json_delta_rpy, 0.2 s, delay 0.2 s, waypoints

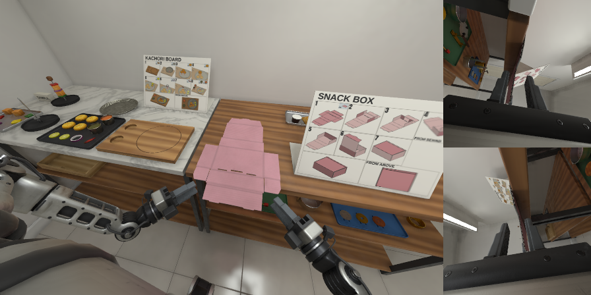R 388 -58 844, 64 77 1, 0 0 -100, 29. L 347 221 843, 83 -56 0, 0 0 100, 30. Base. Head 20 43. Camera 118 29 1299, 69 25 -68, 35 -94 0

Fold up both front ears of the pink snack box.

{"right": {"position": {"x": 0.7, "y": 1.1, "z": -1.3}, "rotation": {"roll": -0.2, "pitch": -0.1, "yaw": 0.1}}, "left": {"position": {"x": 0.3, "y": -0.5, "z": -1.6}, "rotation": {"roll": 1.1, "pitch": 0.1, "yaw": 0.4}}, "head": {"pan": -0.2, "tilt": -0.1}}
